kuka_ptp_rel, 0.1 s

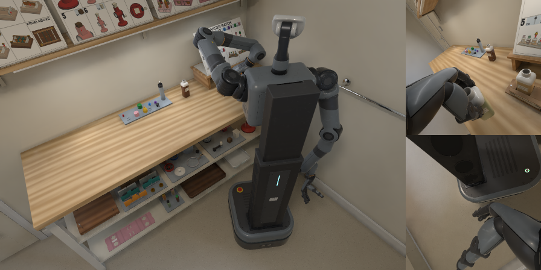R joints -22 20 -51 46 29 -41 -19, -118 -299 466, -80 -39 -47, 23 52 -82, 96, tips 17 -13 122, 29 106 123, 6 107 125, -18 107 121. L joints 108 46 -101 105 -86 103 -7, 446 101 1055, 17 2 -98, 8 -100 -1, 40, tips 17 -18 123, 26 -74 125, 6 -74 125, -14 -43 56. Torso joints 705. Base. Camera -859 382 1896, 71 -2 -70, -10 -99 -8

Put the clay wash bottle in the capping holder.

R: PTP_REL {A1 0.03, A2 -0.02, A3 -0.01, A4 -0.08, A5 0.06, A6 0.05, A7 -0.06}
L: PTP_REL {A1 0.23, A2 -3.18, A3 0.64, A4 -3.28, A5 -1.41, A6 -0.64, A7 -3.78}
L: GRIP(25.1)
